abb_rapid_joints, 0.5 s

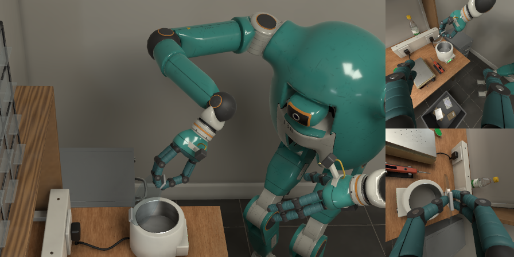R joints 108 52 -73 103 -132 87 -64, 646 -110 227, 72 -14 -68, 50 -57 65, 1, tips 0 -10 145, 12 9 147, -12 8 147. L joints 88 64 -24 73 -62 92 -142, 581 198 361, 7 -79 -60, -100 -5 -5, 126, tips 0 75 145, 12 -74 147, -12 -74 147. Torso joints 414. Camera 1407 521 1217, -62 -45 -64, -64 76 8
T_ROB_R: MoveAbsJ [108.3,51.7,-73.4,103.5,-132.4,87.0,-64.3], vmax, fine, tool0;
T_ROB_R: g_MoveTo 1.4;
T_ROB_R: Set_thumb [0.0,-9.6,144.7];
T_ROB_R: Set_index [11.5,9.4,146.8];
T_ROB_R: Set_middle [-11.5,8.5,146.7];
T_ROB_L: MoveAbsJ [88.2,64.5,-23.6,73.5,-61.7,92.2,-141.7], vmax, fine, tool0;
T_ROB_L: g_MoveTo 126.1;
T_ROB_L: Set_thumb [0.0,75.2,145.4];
T_ROB_L: Set_index [11.5,-74.1,146.5];
T_ROB_L: Set_middle [-11.5,-74.1,146.5];
Set_torso [414.0];

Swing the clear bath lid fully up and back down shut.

T_ROB_R: MoveAbsJ [108.2,53.3,-67.8,84.1,-121.2,81.3,-71.3], vmax, fine, tool0;
T_ROB_R: g_MoveTo 6.1;
T_ROB_R: Set_thumb [0.0,-11.8,144.9];
T_ROB_R: Set_index [11.5,10.0,146.7];
T_ROB_R: Set_middle [-11.5,9.3,146.6];
